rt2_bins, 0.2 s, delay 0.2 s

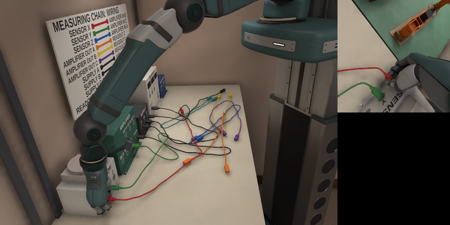R 675 64 50, -13 -54 -83, 40 74 -54, 8, tips 18 37 123, 24 59 125, 10 59 124. Base. Camera 658 648 567, -28 -85 -44, -93 35 -9

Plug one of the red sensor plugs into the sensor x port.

0 128 128 128 128 128 128 221 129 118 131 129 134 129 130 135 130 128 128 128
